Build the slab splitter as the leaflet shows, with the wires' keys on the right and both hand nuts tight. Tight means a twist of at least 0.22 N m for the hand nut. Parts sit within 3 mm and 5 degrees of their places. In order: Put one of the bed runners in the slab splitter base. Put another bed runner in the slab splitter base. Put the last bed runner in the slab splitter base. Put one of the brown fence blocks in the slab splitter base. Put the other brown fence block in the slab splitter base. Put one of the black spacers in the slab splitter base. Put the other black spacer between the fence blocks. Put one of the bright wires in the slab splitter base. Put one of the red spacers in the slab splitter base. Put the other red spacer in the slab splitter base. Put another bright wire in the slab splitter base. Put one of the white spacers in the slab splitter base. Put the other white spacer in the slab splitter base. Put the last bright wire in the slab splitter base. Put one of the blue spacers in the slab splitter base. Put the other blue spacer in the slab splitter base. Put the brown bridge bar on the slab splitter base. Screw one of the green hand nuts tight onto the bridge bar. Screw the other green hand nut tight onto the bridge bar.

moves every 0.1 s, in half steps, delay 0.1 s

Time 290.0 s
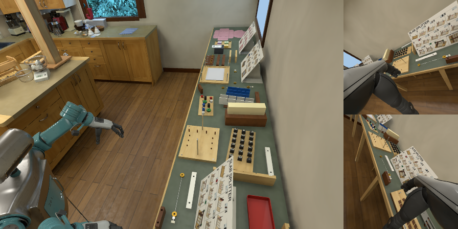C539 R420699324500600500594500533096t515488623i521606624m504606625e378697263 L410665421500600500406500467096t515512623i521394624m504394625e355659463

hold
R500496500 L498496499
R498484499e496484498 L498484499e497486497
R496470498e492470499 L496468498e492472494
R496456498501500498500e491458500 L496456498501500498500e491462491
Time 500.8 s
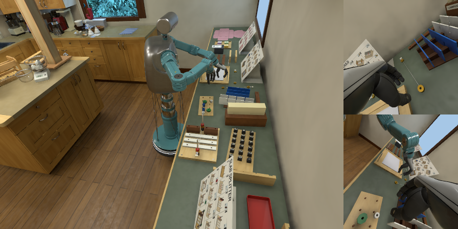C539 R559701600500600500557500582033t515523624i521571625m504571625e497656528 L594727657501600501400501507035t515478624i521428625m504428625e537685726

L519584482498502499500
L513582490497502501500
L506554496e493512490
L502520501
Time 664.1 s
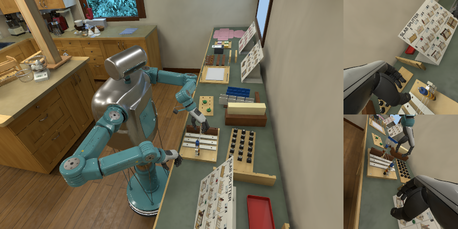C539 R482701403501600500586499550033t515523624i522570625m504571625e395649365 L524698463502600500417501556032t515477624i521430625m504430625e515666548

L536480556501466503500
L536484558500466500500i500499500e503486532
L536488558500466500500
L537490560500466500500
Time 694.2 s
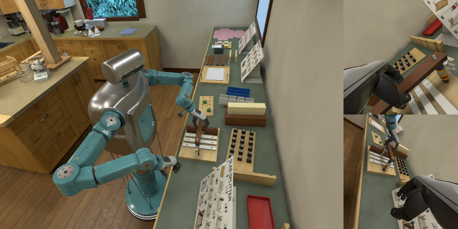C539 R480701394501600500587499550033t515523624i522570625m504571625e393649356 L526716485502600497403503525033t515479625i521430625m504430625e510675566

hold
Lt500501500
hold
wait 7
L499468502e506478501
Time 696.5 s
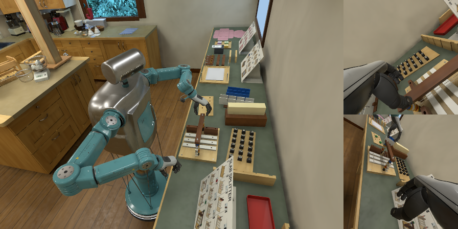C539 R480701394501600500587499550033t515523624i522570625m504571625e393650356 L531700503501600497402502518048t515485624i521421625m504421625e507665580

L529494592502486501500
L532496591502486501500
L533504589502486501500
L531512588502486501500
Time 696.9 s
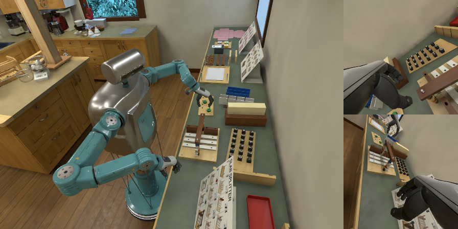C539 R480701394501600500587499550033t515523624i522570625m504571625e393650356 L538699523501600498400501508048t515485624i521421625m504421625e497662595

L528518589502486501500
L528520589502486501500
L530526586500486500500
L529534583500486500500
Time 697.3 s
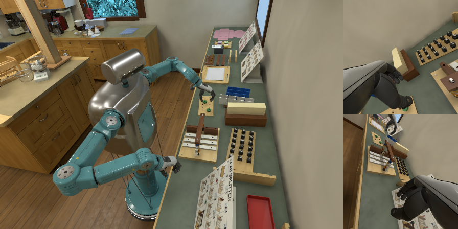C539 R480701394501600500587499550033t515523624i522570625m504571625e393650356 L544703541500600499400500498048t515485624i521421625m504421625e486660606

L525544577502486501500
L523554572502486501500
L522566564502486501500
L520576559503486499500
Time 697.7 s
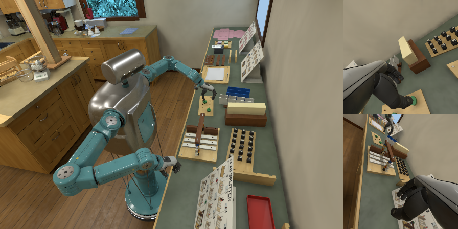C539 R480701394501600500587499550033t515523624i522570625m504571625e393650356 L549713558499600499401499487048t515485624i521421625m504421625e479660611

L516582547501486498500
L513586534500488500500e504514495
L510588522
L506584511
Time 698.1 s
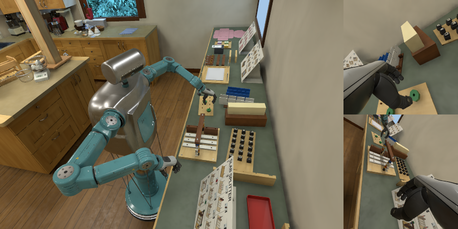C539 R480701394501600500587499550033t515523624i522570625m504571625e393650356 L553731567499600500402499479048t515485624i521421625m504421625e477663611

L500556504
hold
hold
L498500499
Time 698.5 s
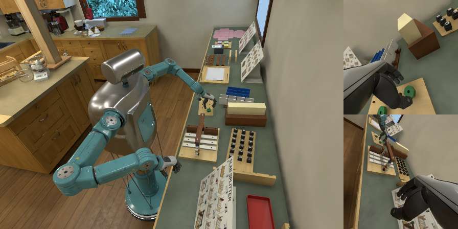C539 R480701394501600500587499550033t515523624i522570625m504571625e393649356 L553740568499600500402499479048t515485624i521421625m504421625e479666610

hold
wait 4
L500510500
L499520502
L500526500501498498500
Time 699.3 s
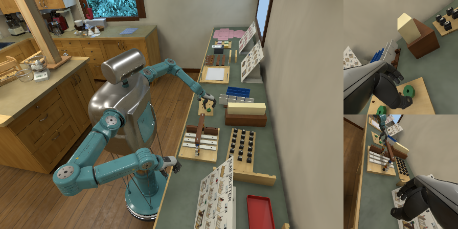C539 R480701394501600500587499550033t515523624i522570625m504571625e393649356 L553742568499600500402499478048t515485624i521421625m504421625e479667610

L500524500
L500524500
L500522500
L500514500
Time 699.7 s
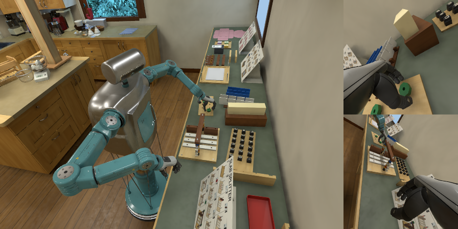C539 R480701394501600500587499550033t515523624i522570625m504571625e393649356 L553747568500600500403500478048t515485624i521421625m504421625e480669609

hold
hold
Lt500497500i500503500m501503500
Lt500494500i500505500m501505500
Li500505500m500505500
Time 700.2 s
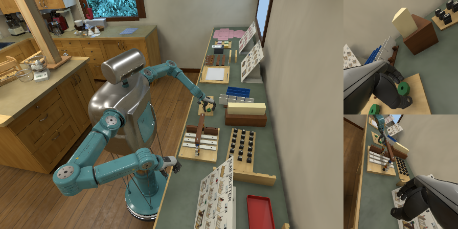C539 R480701394501600500587499550033t515523624i522570625m504571625e393649356 L553748568500600500403500478046t515484624i521423625m504423625e480670609

Lt500495500i500505500m500505500
Lt500496500i500505500m500505500
Lt500496500i500505500m500505500
Lt500496500i500505500m500505500
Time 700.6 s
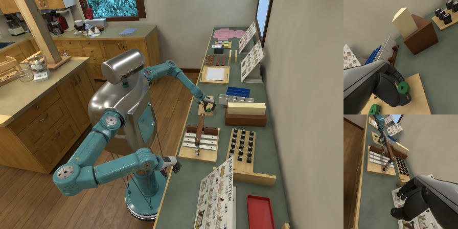C539 R480701394501600500587499550033t515523624i522570625m504571625e393649356 L553748568500600500403500478033t515478624i521429625m504429625e480670609

Lt500496500i500505500m500505500
Lt500499500i500501500m499500500
Lt501491498i500505498m500501499
Lt501484496i500509497m500503498
Lt502480494i500513496m501506498
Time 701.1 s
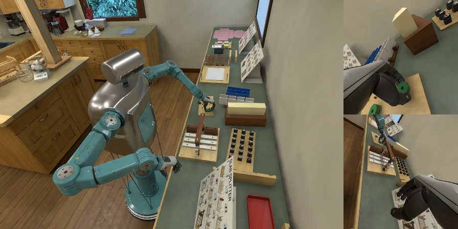C539 R480701394501600500587499550033t515523624i522570625m504571625e393649356 L553748568500600500403500478030t515477625i521432626m504432625e480670609

hold
Lt502481495i499514496m500507498
hold
hold
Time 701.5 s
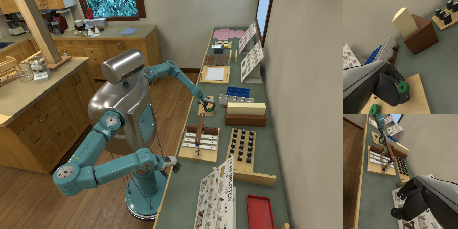C539 R480701394501600500587499550033t515523624i522570625m504571625e393649356 L553748568500600500403500478027t515474624i522432625m504432625e480670609

hold
hold
L500486500
L498470499
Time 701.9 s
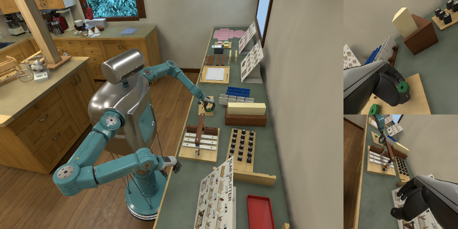C539 R480701394501600500587499550033t515523624i522570625m504571625e393649356 L553748568500600500403500478027t515475624i521432625m504433625e480670609

L497464501
L499460502
L497440501
L496418498
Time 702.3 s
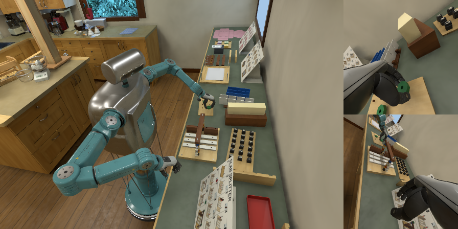C539 R480701394501600500587499550033t515523624i522570625m504571625e393649356 L552740568500600500403500477027t515475624i521432625m504433625e478667610

L496408494500496500500
L497408488502490501500
L495408482501486503500
L494410475499482502500
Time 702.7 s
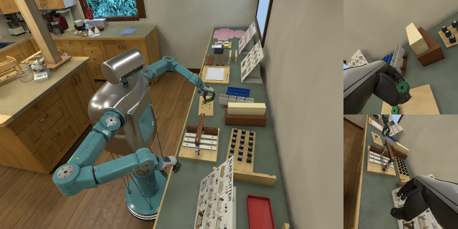C539 R480701394501600500587499550033t515523624i522570625m504571625e393649356 L551720566500600501404501473027t515475624i521432625m504433625e477661612

L489414466500480500500e529486484
L483420455500480500500
L475432443501480503500
L471446432501480503500
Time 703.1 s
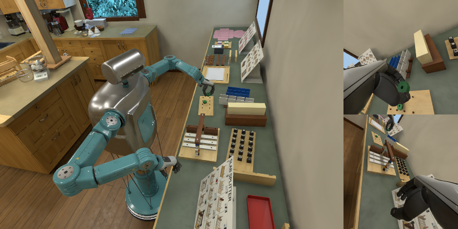C539 R480701394501600500587500550033t515523624i522570625m504571625e393650356 L548702559500600500409500460027t515475624i521432625m504433625e482659609

L469460423500478500500
L468470415500478500500e569496434
L467478413501480503500e568480427
L469484412501480503500e565458424
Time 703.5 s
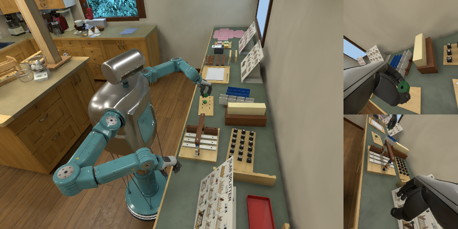C539 R480701394501600500587500550033t515523624i522570625m504571625e393650356 L542694542500600500416500446027t515475624i521432625m504433625e495659598

L470492410499480502500e557438420
L472496411500480500500e550432413
L474498412500480500500e542438407
L474502412499480502500e533446401
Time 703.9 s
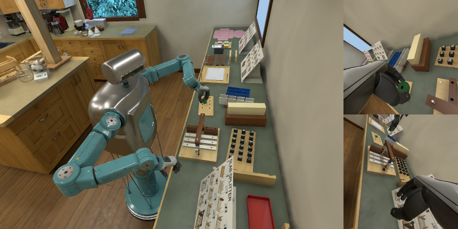C539 R480701394500600500587500550033t515523624i522570625m504571625e393650356 L535693523499600501425500434027t515475624i521432625m504433625e507647581

L474504412499480502500e526450398
L475506410499480502500e514446390
L477508409499480502500e504446388
L480508408500480500500e494448386
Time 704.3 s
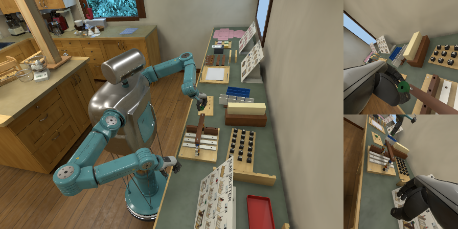C539 R480701394500600500587500550033t515523624i522570625m504571625e393650356 L530694504498600501436499424027t515475624i521432625m504433625e513636559

L480510408500480500500e483454385
L477512409498480499500e476464386
L480514408497480501500e477492394
L482514407497482501500e484528403
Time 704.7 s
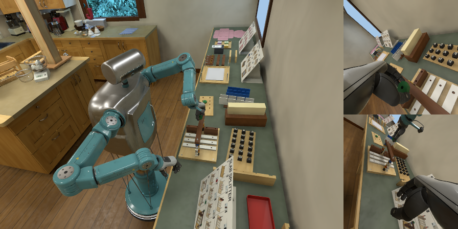C539 R480701394501600500587500550033t515523624i522570625m504571625e393650356 L525696484499600500448499415027t515475624i521432625m504433625e510627534

L481522410500482500500e490564414
Re500502500 L481524415500484500500e488580420
L480528417e479578420
L480530421e468558424
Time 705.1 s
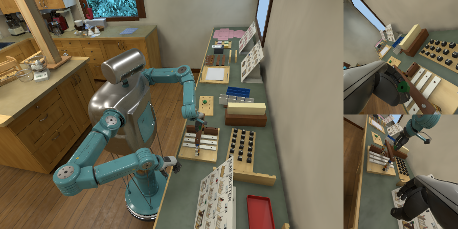C539 R480701394501600500587500550033t515523624i522570625m504571625e393649356 L521701465497600500459499409026t515475624i521432625m504433625e507637514

L487518450
hold
L503500499498500499500
hold
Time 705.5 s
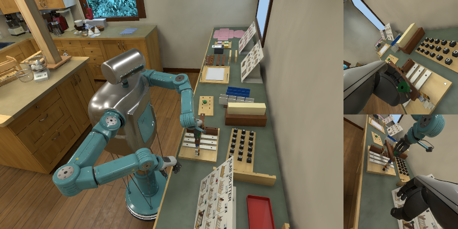C539 R480701394501600500587499550033t515523624i522570625m504571625e393650356 L519704457498600500459499409026t515475624i521432625m504433625e502645504

hold
hold
hold
hold
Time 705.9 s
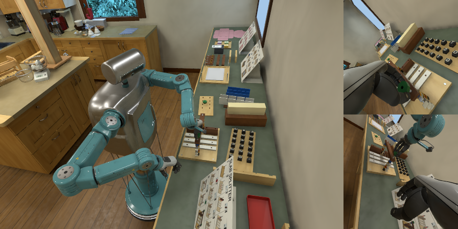C539 R480701394501600500587499550033t515523624i522570625m504571625e393650356 L519704457498600500459499409026t515475624i521432625m504433625e502645504

hold
hold
L500506500501500498500
L502514501
L500518500
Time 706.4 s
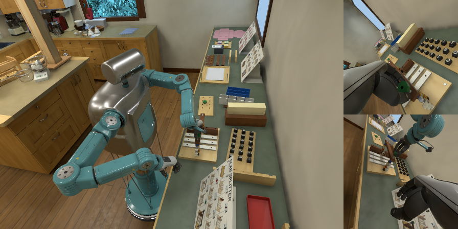C539 R480701394501600500587499550033t515523624i522570625m504571625e393650356 L519705457498600500459499409026t515475624i521432625m504433625e502645504

L500516500e501518498
hold
L502502501501500498500
hold
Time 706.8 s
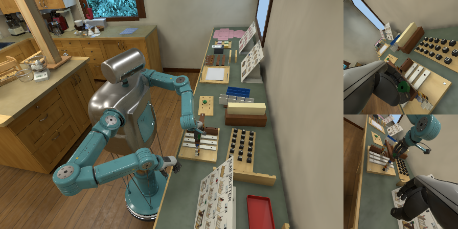C539 R480701394501600500587499550033t515523624i522570625m504571625e393649356 L520707457499600500459499409026t515475624i521432625m504433625e502648504

L500500500
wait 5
L500502500
L499504502
L499506502
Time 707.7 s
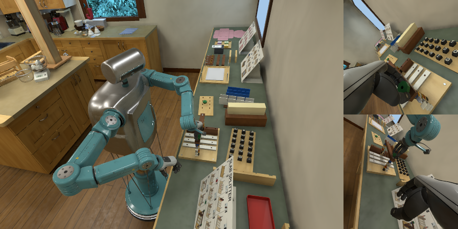C539 R480701394501600500587499550033t515523624i522570625m504571625e393649356 L520707457499600500459500409026t515475624i521432625m504433625e502648504

L502508501
L500508500
L500506500
hold
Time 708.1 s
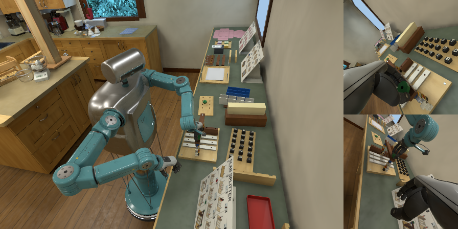C539 R480701394501600500587499550033t515523624i522570625m504571625e393649356 L519709457499600500459500409026t514475624i521432625m504434625e502649504

hold
hold
hold
hold
hold
hold
L503502499
L503504499
L503506499
hold
L503506499
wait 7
L503508499499516502500e509512510
L503508499499532502500e513512519
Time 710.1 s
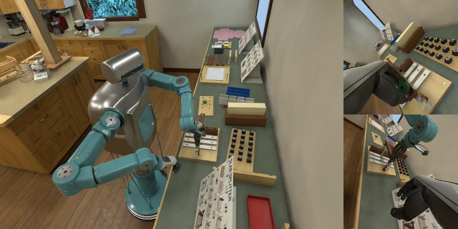C539 R480701394501600500587499550033t515523624i522570625m504571625e393649356 L519709457499600500459500409026t514475624i521433625m503434625e502649504

L503506499500538500500
L501506498500538500500
L501506498500540500500
L501506498499540502500e516508527
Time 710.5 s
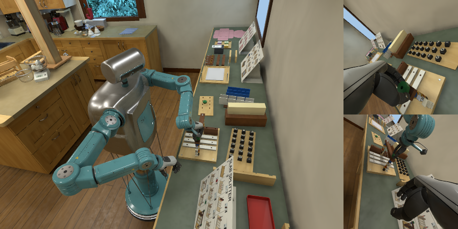C539 R480701394501600500587499550033t515523624i522570625m504571625e393649356 L519709457499600501438500421026t514475624i521433625m503434624e505649508

L501506498499540502500e516510527
L501506498500540500500
L500506500500540500500
L500506500499540502500e513504530
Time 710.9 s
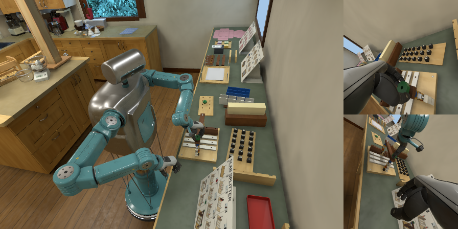C539 R480701394501600500587499550033t515523624i522570625m504571625e393650356 L519709457499600501418500442026t514475624i521433625m503434624e508650513

L500508500499540502500
L500508500500540500500
L498508499500540500500
L498508499499540502500t503481495m501504499
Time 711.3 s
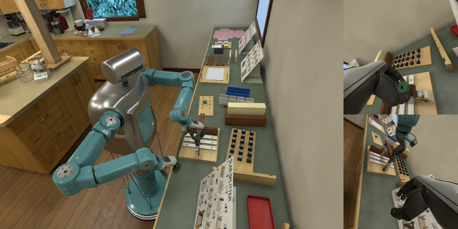C539 R480701394501600500587499550033t515523624i522570625m504571625e393649356 L519709457500600500405500468026t515475624i521433625m503434624e510649519

L498508499501538503500
L498506499502540501500
L498506499500540500500
L498506499499540502500
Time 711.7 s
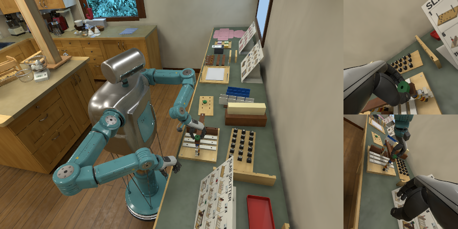C539 R480701394501600500587499550033t515523624i522570625m504571625e393649356 L519709457500600501400500496026t515475624i521433625m504434625e512648525

L497506501499540502500
L497506501499540502500
L498506499501540503500
L498506499502538501500
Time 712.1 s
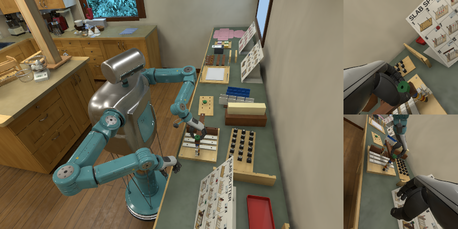C539 R480701394501600500587499550033t515523624i522570625m504571625e393649356 L519709457500600500403500524027t515475624i521433625m504434625e514647533

L497506501500524500500
hold
hold
hold
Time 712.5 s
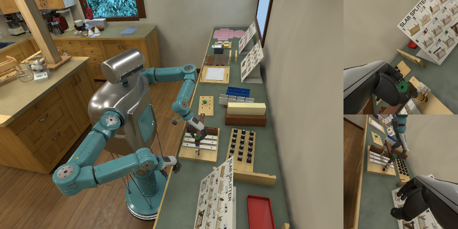C539 R480701394501600500587499550033t515523624i522570625m504571625e393649356 L519709457500600500408500540027t516475624i521433625m504434625e515647537

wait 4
L498506499501516503500
L498506499499532502500
L497506501500540500500
L497506501500540500500
